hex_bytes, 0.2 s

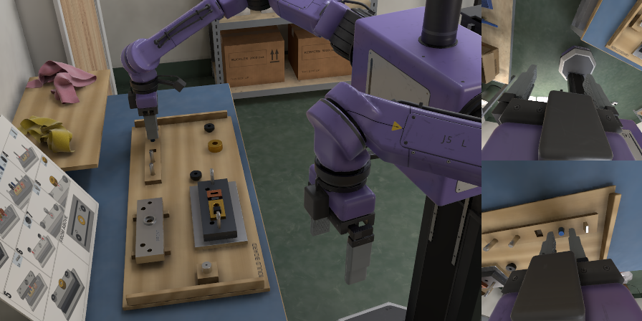R -271 783 1286, 0 100 0, -13 0 99, 28. L 107 568 594, 0 100 0, -35 0 94, 94. Base. Camera 837, -3 57 82, 100 5 0

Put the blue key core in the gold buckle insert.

7FF7FF842800800800B29800800800800800800000800800800
